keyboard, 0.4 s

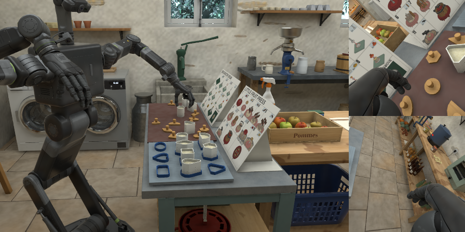R -297 224 826, 0 100 0, 89 0 -45, 96, tips 15 -12 123, 21 106 124, 4 106 125, -13 107 122, -28 104 102. L 55 470 1614, 0 100 -1, -96 0 30, 61, tips 15 -9 124, 24 -84 126, 6 -85 125, -10 -40 66, -21 -40 59. Base. Camera 587, 0 32 95, 100 0 0

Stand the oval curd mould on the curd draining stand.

R> a1 L> a10 f3 w85 q11
